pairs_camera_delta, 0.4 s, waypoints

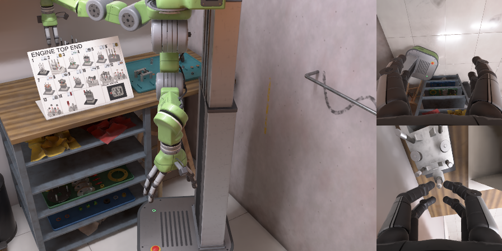R -657 -403 2012, -3 84 54, 36 52 -78, 16, tips 18 -16 147, 18 16 147, -18 15 146, -18 -15 146. L -54 194 1281, -3 84 54, -89 23 -40, 126, tips 18 74 147, 18 -74 147, -18 -74 147, -18 74 147. Base. Camera 1782, 2 -84 -54

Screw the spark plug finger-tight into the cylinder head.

R: position x=+11 y=+6 z=-8 rotation rx=+1.4 ry=-43.2 rz=-28.3 grip=+1 thumb thumb_x=+0 thumb_y=+0 thumb_z=+0 index index_x=+0 index_y=+1 index_z=+0 middle middle_x=+0 middle_y=+0 middle_z=+0 ring ring_x=+0 ring_y=+0 ring_z=+0 | L: position x=+0 y=+0 z=+0 rotation rx=+0.1 ry=+0.0 rz=+0.0 | base forward=+0 left=+0 turn_left=+0.0
